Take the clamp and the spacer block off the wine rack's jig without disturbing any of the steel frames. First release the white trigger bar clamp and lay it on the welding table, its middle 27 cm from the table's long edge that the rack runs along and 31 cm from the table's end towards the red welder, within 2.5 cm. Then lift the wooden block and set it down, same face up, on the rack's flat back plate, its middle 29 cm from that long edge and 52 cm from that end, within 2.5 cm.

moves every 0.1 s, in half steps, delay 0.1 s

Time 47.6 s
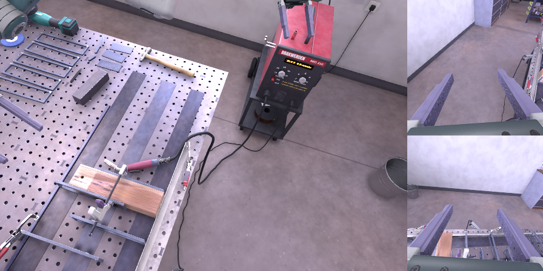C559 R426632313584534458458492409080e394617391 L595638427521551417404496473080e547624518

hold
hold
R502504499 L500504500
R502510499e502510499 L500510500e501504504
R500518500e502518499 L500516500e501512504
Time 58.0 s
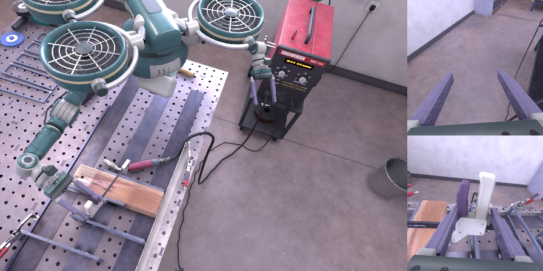C559 R442718304584535458458492410055e403706383 L595724428522551417404496473080e548713518

R498454501501498497500e499454498 L500454500e500454500
R500456500e499456498 L499458498e500456500
R500460500e500458500 L499462498e500460500
R499460498e500460500 L499462498e499460498
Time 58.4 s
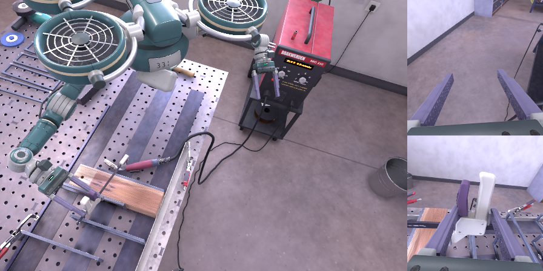C559 R442709304584534458459492409055e403696383 L595715428522551417404496473080e548703518

R500458500e500460500 L500460500e499460498
R500458500e501460502 L500460500e499460498
R500458500e501460502 L500460500e499460498
R500460500e500460500 L500460500e500460500
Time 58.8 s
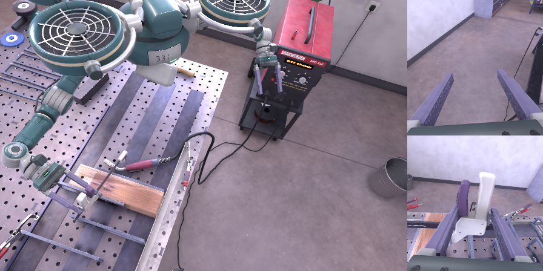C559 R442701304584534458459492409055e403688383 L595707428521551417404496473080e548695518

R500460500e500462500 L500462500e500460500
R500460500e500462500 L499462498e500460500
R500458500e500460500 L499462498e499462498
R500460500e501460502 L499462498e499462498
